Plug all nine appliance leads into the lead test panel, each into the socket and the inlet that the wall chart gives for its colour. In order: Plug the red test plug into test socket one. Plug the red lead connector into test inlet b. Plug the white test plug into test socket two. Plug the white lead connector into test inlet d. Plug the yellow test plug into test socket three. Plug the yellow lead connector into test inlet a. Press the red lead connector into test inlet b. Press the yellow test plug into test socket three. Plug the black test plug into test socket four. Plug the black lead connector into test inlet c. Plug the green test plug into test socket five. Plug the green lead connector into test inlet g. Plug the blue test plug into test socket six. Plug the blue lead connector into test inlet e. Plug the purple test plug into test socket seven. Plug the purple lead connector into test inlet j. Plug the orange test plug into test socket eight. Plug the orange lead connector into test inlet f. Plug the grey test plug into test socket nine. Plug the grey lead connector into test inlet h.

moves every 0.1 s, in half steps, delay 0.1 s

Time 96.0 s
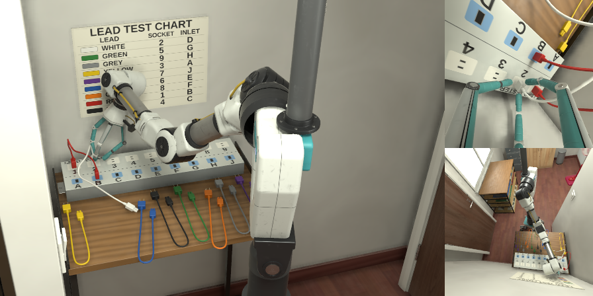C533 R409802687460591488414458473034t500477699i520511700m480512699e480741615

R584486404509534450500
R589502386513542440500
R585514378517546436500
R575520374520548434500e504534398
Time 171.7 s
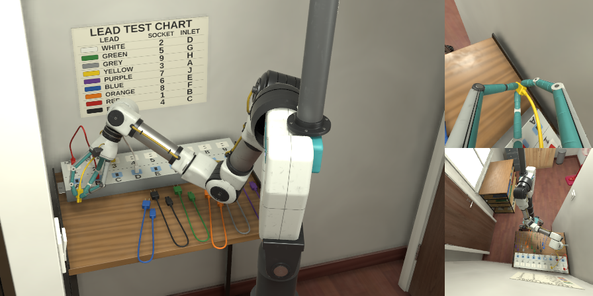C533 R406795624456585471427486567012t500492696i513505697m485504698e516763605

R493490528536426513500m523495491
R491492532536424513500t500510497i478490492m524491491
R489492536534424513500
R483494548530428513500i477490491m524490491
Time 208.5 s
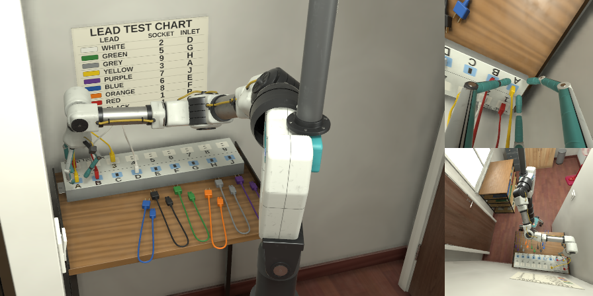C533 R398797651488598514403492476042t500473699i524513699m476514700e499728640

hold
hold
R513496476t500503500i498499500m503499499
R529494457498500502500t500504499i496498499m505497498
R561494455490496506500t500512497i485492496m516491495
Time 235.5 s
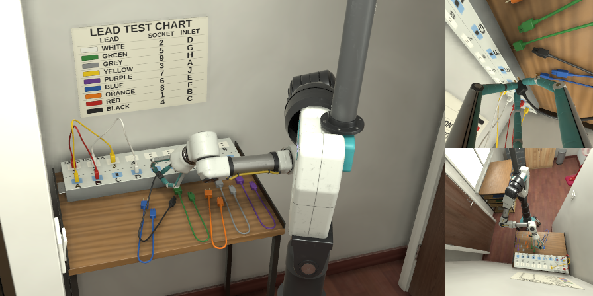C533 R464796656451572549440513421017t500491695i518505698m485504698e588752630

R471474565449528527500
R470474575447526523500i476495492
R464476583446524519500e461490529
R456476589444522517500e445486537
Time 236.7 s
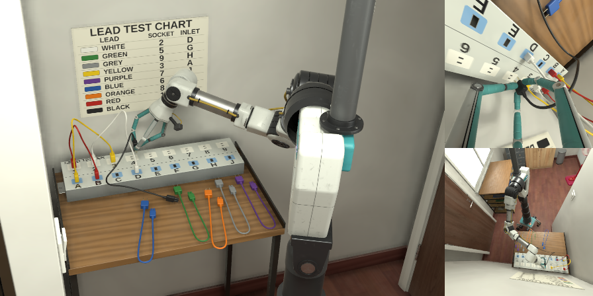C533 R439794694447584502421451464016t500491695i518505698m485504698e559743645

R486536520
R494530508
R500520500
hold
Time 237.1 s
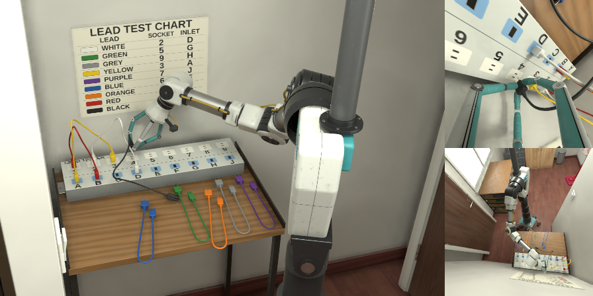C533 R436800698446584500421450465016t500491695i518505698m485504698e552741646

Ri476496491
hold
hold
hold
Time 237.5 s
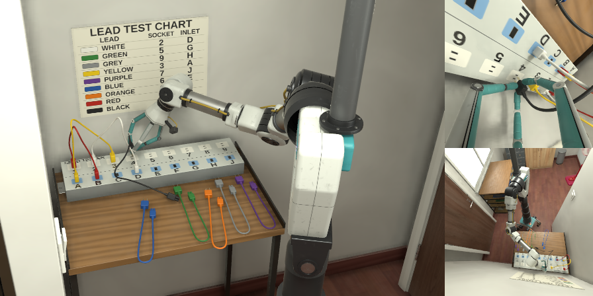C533 R436801698446584501421450465016t500491695i518505698m485504698e552742645

hold
hold
hold
hold
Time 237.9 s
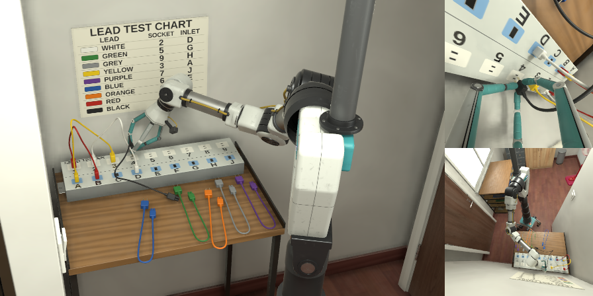C533 R436801698446584501421450465016t500491695i517505698m485504698e552742645

R502504498498496506500i476497492
R502512500498494512500
R502514500m523496492
R502510498500496508500
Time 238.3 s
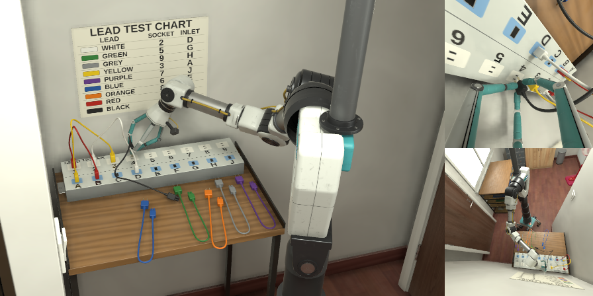C533 R436802698444583499423447464016t500491695i517505698m485504698e552742645

R500504498
R502504496
R502504498
R502504498
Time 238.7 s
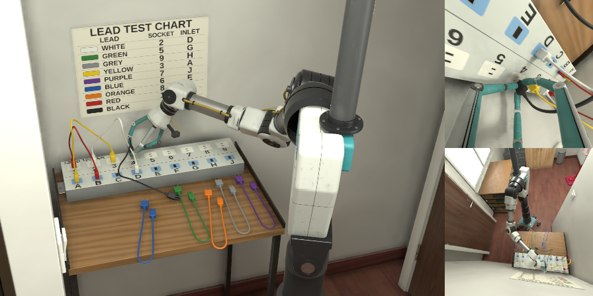C533 R436804698442581498425445463016t500491695i517505698m485505698e553743644

R502506498
R500506498
Rt500502500
hold
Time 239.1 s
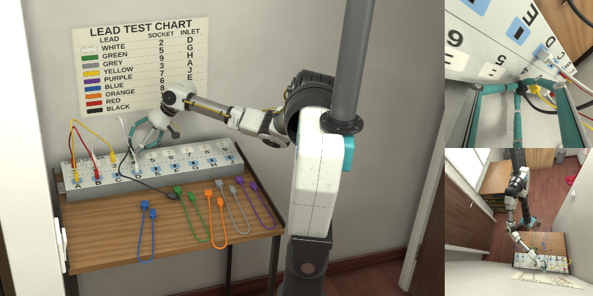C533 R436805698441581499425445463016t500491695i517505698m485505698e552743644

Ri475495491
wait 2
R502506496t500508497i468491487m530491487
R500512496t500509496i466490486m532490486
R500518496i466490485m533490485
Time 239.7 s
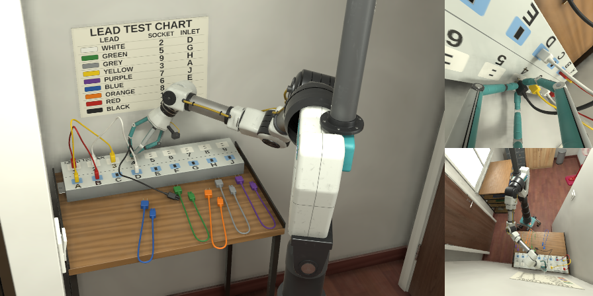C533 R435805698441581499425445463015t500492695i517505698m485505697e552743644

R500520494
R502520496t500507498i465490485
R502524496i466490486
R502528496i467490486
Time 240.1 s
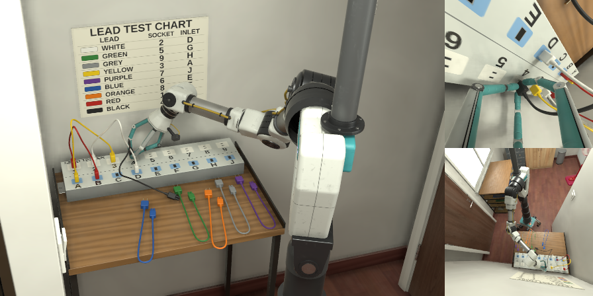C533 R436807698441581499425445463014t500493694i517506697m485505697e552743644

R500530496t500506498
R500530496m533489485
R498524496t500504499m534489485
R498512494t500508496i470485487m529486487
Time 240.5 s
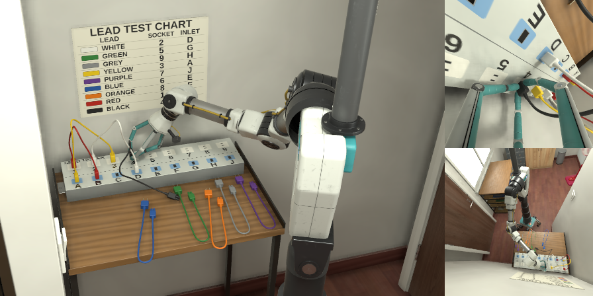C533 R436808699441581499426445463014t500494693i517507697m485506697e551743643

R498504494
R498498494t500508497i470486488
R498494496m529489487
Rt500509497
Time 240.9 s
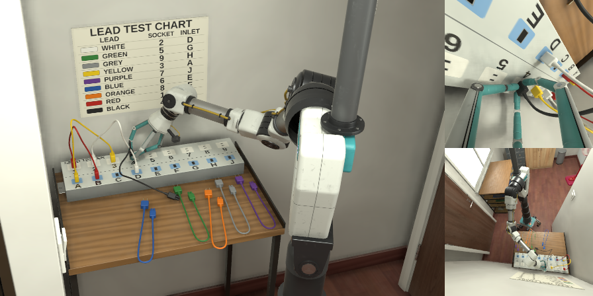C533 R436808698441581498425445463014t500493693i517506697m485503697e551743643

Ri470488488
R500500496
R500502496
hold
hold
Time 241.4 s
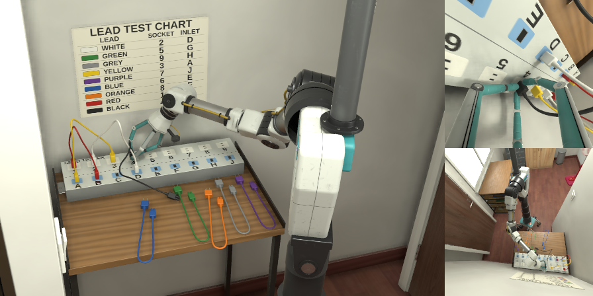C533 R436808698442581498425445463014t500493693i517505697m485503697e551743644

R506486496t500508497i477491492m522493491
R512466494t500503499i492497498m508497498
R522436495t500499500i501500500m500501500e524492509
R530410495t500498500i501501500m500501500
R534408495t500497501i502502500m499503500
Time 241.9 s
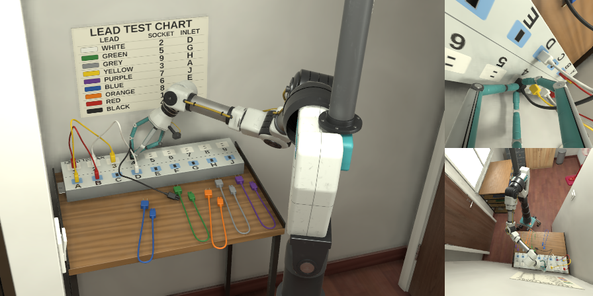C533 R437803698442581499425445463015t500493693i518505697m484503697e554743644

R528430495t500491503i505505501m494505501
R516458498t500482504i510509501m489509501
Rt500476504i514512502m486512502
Rt500476502i516512501m484512501
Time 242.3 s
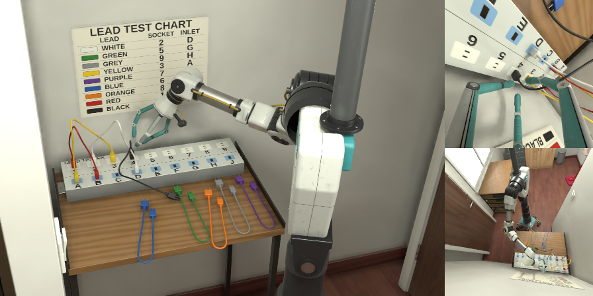C533 R441792698442581499425445463039t500477697i526512698m476511698e559741646

Rt500484502m488509501
Rt500492501i505503500
hold
R508490498t500499500
R518476498
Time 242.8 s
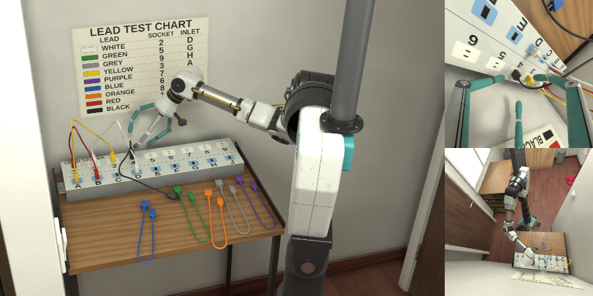C533 R441792698442581498425445463075t500457700i539522699m462522700e560741647

R532456497
R546436497
R550428499
R546436499
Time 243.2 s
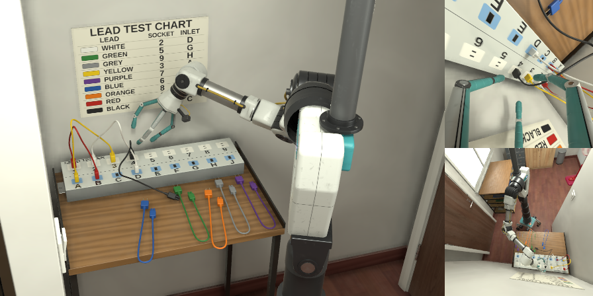C533 R445787698442581499425445463075t500456700i539522699m462522700e564740648

R532454499
R518474498
hold
hold
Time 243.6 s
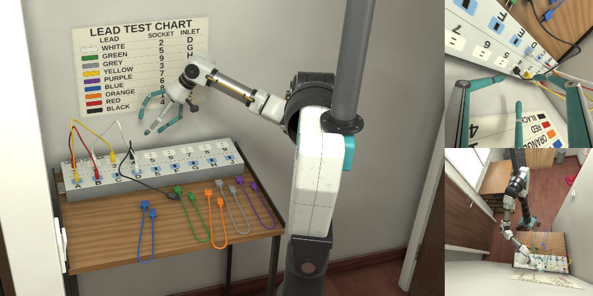C533 R451778699441581499425445463075t500456700i539522699m462522700e569738649

hold
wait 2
R508502482502508484500t500506500i495498500m505497500
R513510462501514468500t500511500i490495500m510495500
R518528432503524448500t500512500i490495500m511494500
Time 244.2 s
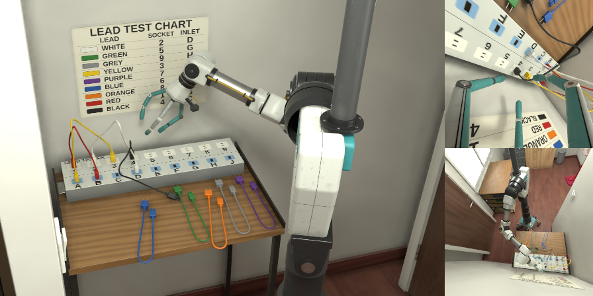C533 R452779698445583500422448464069t500460700i536520699m465520700e569738649

R524546409505530436500t500512500i490494500m511494500e446488511
R528562391508536428500t500510500i490494500m510494500e424498502
R527570383512538426500t500505500i496498500m505497500e402510486
R527572381516538424500t500503500i496498500m503498500e385518473
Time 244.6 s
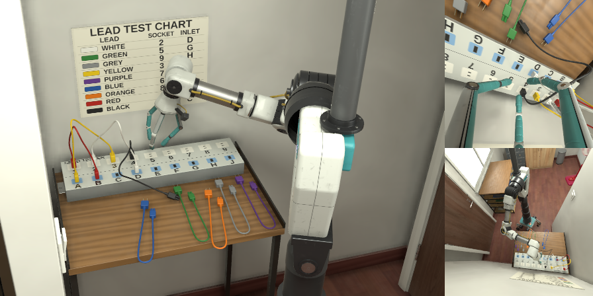C533 R458788684478597509404481478037t500476700i522513699m479512700e562736651

R525568383518538426500t500504499i496498499m505497499e377510471
R524560395518534432500t500511497i487492496m514492495e381498473
R520552408519530440500t500501500i499499500m501499500e391488476
R518550418519526446500t500496502i503502502m495503502e396466488
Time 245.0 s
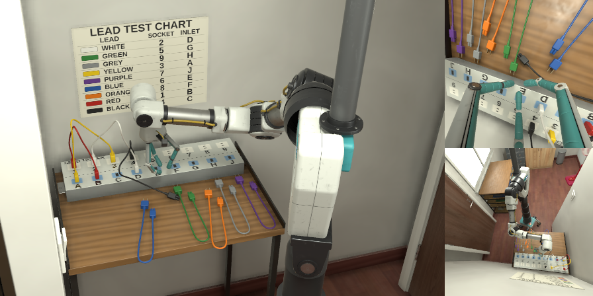C533 R465799666522596520403522499017t500484698i514508697m488507697e543738646

R516550422521524450500t500494502e388446495
R514550426521526450500e378434487
R515546438521524454500e381446471
R513540452517520462500e395466456
